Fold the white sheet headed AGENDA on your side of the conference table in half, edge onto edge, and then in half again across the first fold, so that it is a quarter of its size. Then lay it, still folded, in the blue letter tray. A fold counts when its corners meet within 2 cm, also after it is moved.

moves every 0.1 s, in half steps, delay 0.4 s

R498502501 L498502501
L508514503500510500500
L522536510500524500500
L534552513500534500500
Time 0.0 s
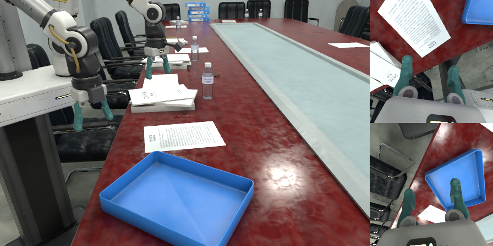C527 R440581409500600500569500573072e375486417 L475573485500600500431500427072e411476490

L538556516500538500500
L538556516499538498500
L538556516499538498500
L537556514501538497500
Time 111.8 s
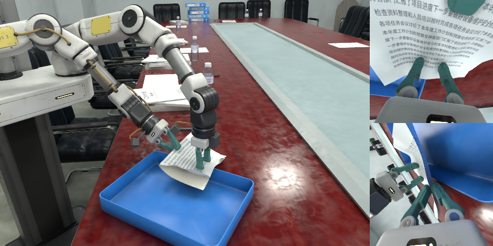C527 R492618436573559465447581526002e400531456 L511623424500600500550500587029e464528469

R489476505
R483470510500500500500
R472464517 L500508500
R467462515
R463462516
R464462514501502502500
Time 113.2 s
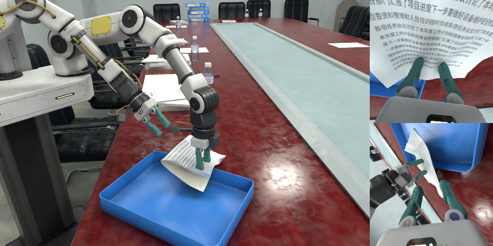C527 R481603441563570466439572533034e394512453 L511623425500600500550500587030e464528469

R500500500435412536500
R500502500437414535500
R498500501439414536500
R497502499443420534500
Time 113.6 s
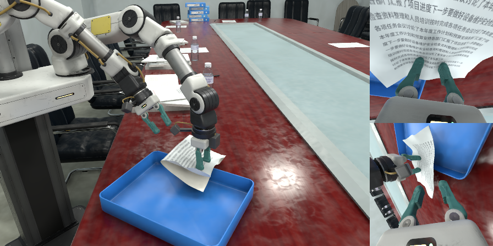C527 R481601442555577468418557495030e396509444 L511623425500600500550500587030e464528469

R499500498461446522500
R500502500
R498502501496496502500
R498502501
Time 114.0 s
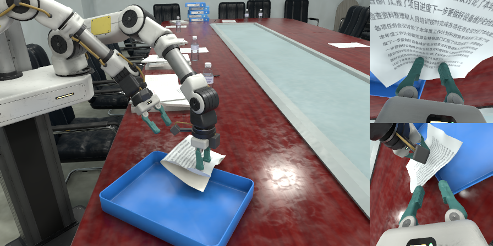C527 R481601442555577468432519429030e397509440 L511623425500600500550500587030e464528469

hold
hold
hold
R526524480
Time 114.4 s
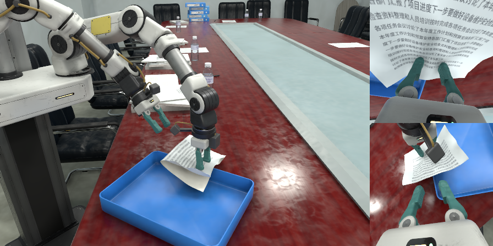C527 R481601442556577468450500413030e397509439 L511623425500600500550500587030e464528469

R550548465
R549566463
R532566479
R514558492
R502552499
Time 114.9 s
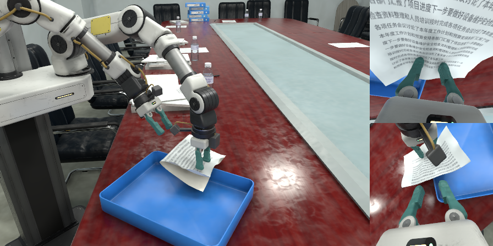C527 R484604439555577467450500414030e398511439 L511623425500600500550500587030e464528469

R495544502
R491536504
R495522502
hold
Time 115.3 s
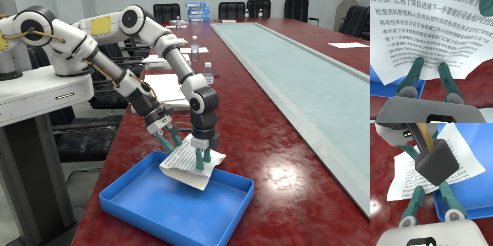C527 R490616435555577467450499414030e404524437 L511624425500600500550500587030e464528469

hold
hold
hold
hold
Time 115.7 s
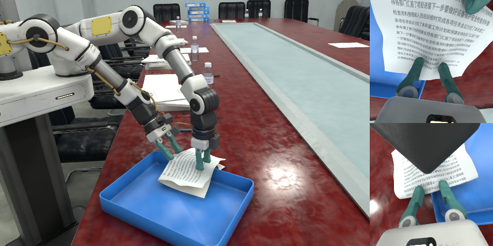C527 R490622436555577468450500414030e405529439 L511624425500600500550500587030e464528469

R496506502 L499506498
R496512502500500500490 L500510496500500500490
R498516501500500500490 L501514497500500500490
R499516498 L499514498
R499516498 L500514500
R497514499500500500497 L502512499500500500497
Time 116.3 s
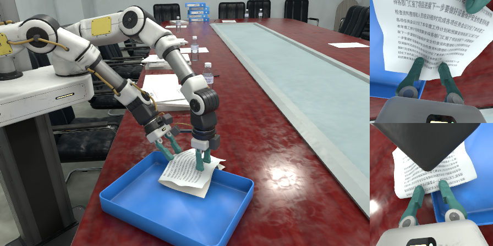C527 R489623436555577468450500414030e405529439 L511625424500600500550500587030e464528469

R496512500 L500510500
hold
hold
hold
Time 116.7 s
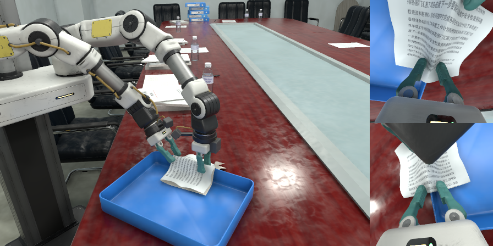C527 R490625436556577468450500414018e405532439 L511627424500600500550500587018e464531468

hold
R499508498500500500491 L500506500500500500504
R499510498500500500491 L500504500500500500508
R499510498500500500491 L500500500
R499512498501500502493 L500496500500500500511
R499512498501500502494 L500490500
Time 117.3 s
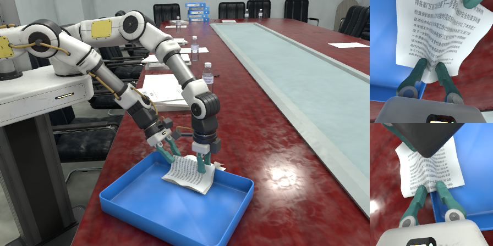C527 R489626436556576468450500414018e406533439 L511627424500600500550500587018e464532468

R499512498501500502494 L503490497
L510494493
L517498490500500500497
L521504488e496524480
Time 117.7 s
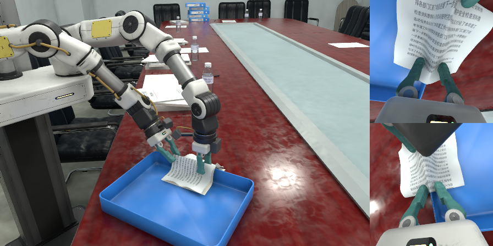C527 R490626436556576468450500414013e405533440 L512627424500600500550500587029e464531468

L522506486499500498490e495526474
L515512489e496524480
L506516495e500520489
L500514500e502512495
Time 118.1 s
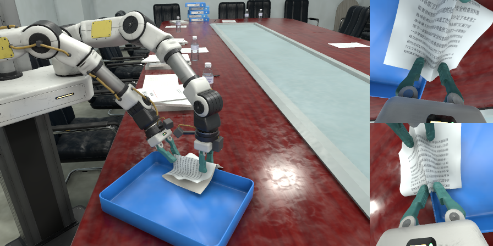C527 R490626436556576468450500414008e406533439 L513625423499600500550500586029e464532468

Le500504496
hold
hold
L500502500
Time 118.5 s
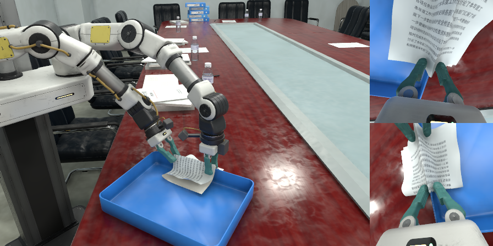C527 R490626436556576468450500414008e406533439 L517627421500600500550500586019e463537464

R497508499500500500504 L500504500500500500491
L497506499500500500491
R496506500 L497506499500500500491
hold
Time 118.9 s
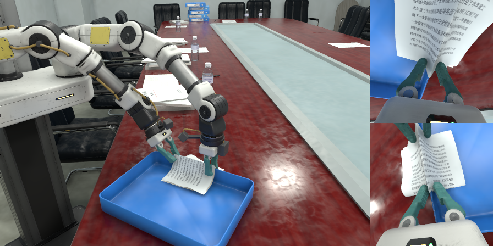C527 R490626436556576468449500414008e406533439 L517627421500600500550500586019e463537464

R497494499 L497494499
R497482499 L497482499500500500493
R498472501 L497472499500500500504
R498466501 L496466502e494468496
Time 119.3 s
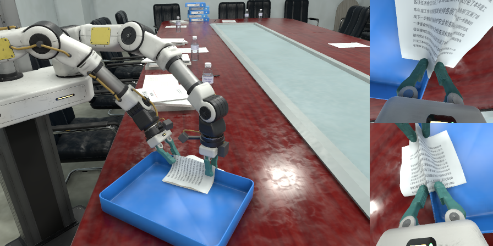C527 R490627436556576467449500414013e405534440 L517628421500600500550500586014e463538464

R498470501500500500494 L496470502500500500495e492470492
R499480498500500500494 L498480501500500500495e492480492
R499488498500500500494 L498488501500500500492e495490489
R500490500 L498490501500500500492
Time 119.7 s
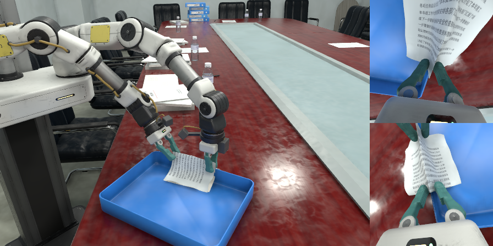C527 R490623436556576468450500414013e405531439 L516624421500600500550500586009e463535464

R498476501500500500495 L497476499500500500492
R498454501 L496456502499500498495e488462497
R497438499 L495452502
R497432499
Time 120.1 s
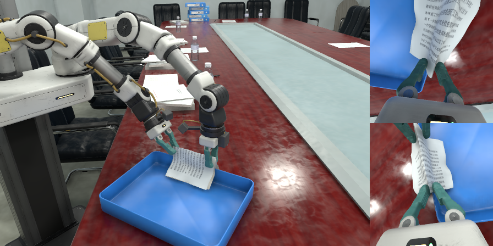C527 R490619436556577468450500414004e405527438 L517620421500600500550500586012e461531462

R497448499 L496494500
R498474501
hold
hold
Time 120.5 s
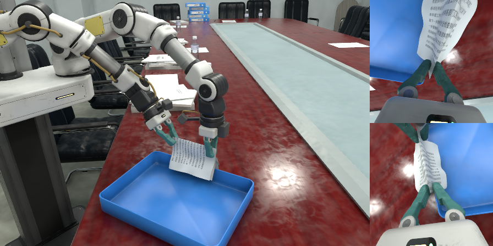C527 R490609436556577468450500414002e403521437 L516612421501600499550500586002e459524462

hold
hold
hold
hold
hold
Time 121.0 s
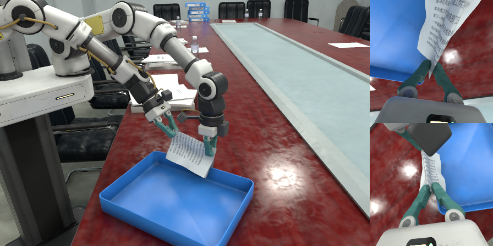C527 R490604435556577468450500414002e401516436 L516612421500600500550500586002e459524462

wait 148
L500500500499500498528
hold
hold
hold
hold
hold
L499500498500500500530
L503502497499500498500
L503502497499500498528
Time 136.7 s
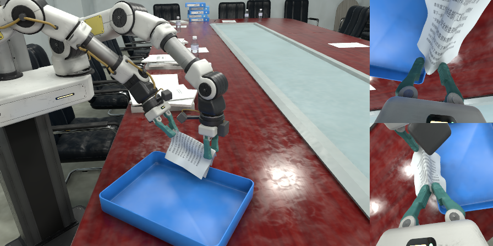C527 R490604436556577468450500414002e401516436 L516612421501600499550500586030e459524462

hold
hold
hold
hold
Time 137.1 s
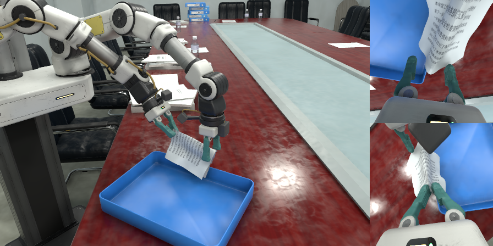C527 R490604436556577468450500414002e401516436 L517612421501600499550500586060e459524462

hold
hold
L496498500
hold
L497500499
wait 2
L483496510501498502496
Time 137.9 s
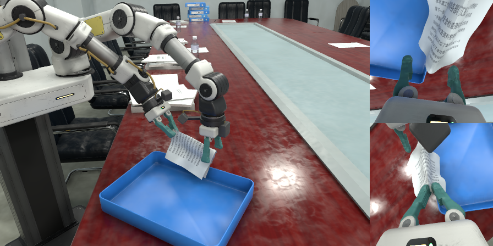C527 R490604436555577468450500414002e401516436 L517612420501600499550500586072e459524462

L467494519503498503484
L460492522
L463494521
L475496513
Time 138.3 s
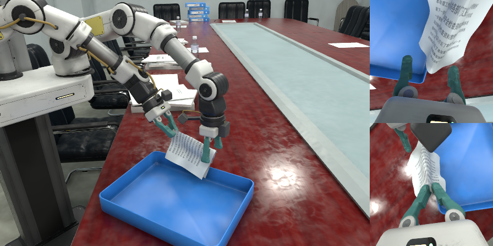C527 R490604436555577468450500414002e401516436 L517612420501600499550500586072e459524462

hold
hold
L498502501500500500474
L496500502
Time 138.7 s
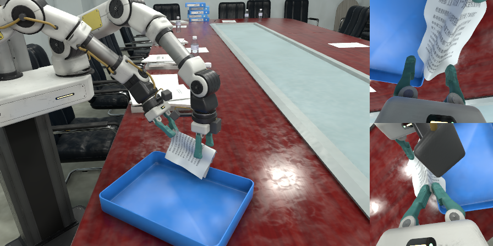C527 R490604436556577468450500414002e401516436 L510611424500600500550500587056e457517464

hold
hold
L499500498500500500470
L499502498
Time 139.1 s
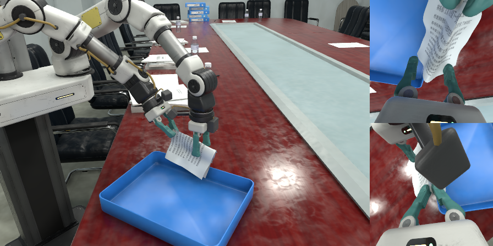C527 R490604436555577468450500414002e401516436 L509611425500600500550500587042e457516464

L498506501
hold
R498500501
hold
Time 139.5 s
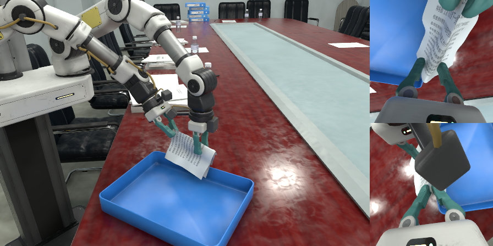C527 R490604436556577468450500414002e401516436 L509611425500600500550500587016e457515464

L497500499
hold
hold
hold
hold
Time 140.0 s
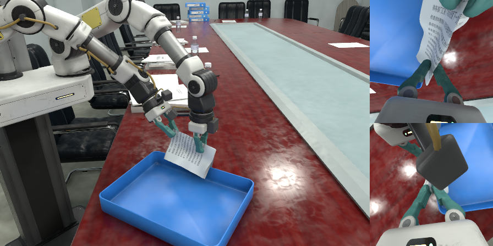C527 R490604436555577468450500414002e401516436 L509611425500600500550500587002e457516464

hold
R498500501500498500534
R494496501500498500540
R474474505500500500540
R451452504500500500540
R435450492500500500540
R430460461500500500536 L496496502
R432480436 L489468505
R433488423 L480438509
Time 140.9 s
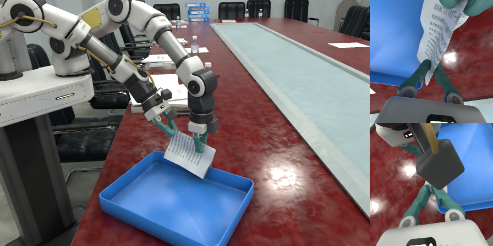C527 R489603435556577468450500413002e400514436 L509612425499600501550500587002e457516464

R434492416498502501497 L467416510
R437496412498502501494 L457416506
R445504411e480476470 L444440481
R452512407501500502500 L436468459501494502500
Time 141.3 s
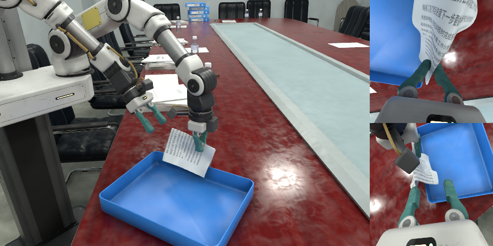C527 R476594429556576469451501413048e392500435 L508609425500600500550500587002e456514465

R458518401 L451488463501458502500
R462522401500500500494 L477496484500416500500
R466522404 L496500500500392500500
R468520409 L500502500500388500500
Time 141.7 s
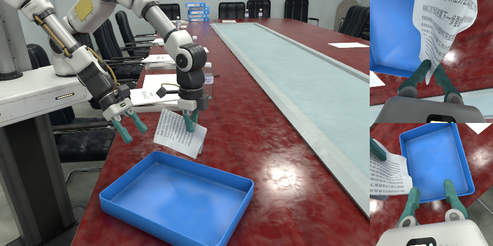C527 R464593412556576468450500413047e386494431 L501594425501600500549500587002e449501468

R478512440 L500502500500388500500
R489506476 L498500501500386500500
L497500503500386500500
R499500503 L499500503500388500500
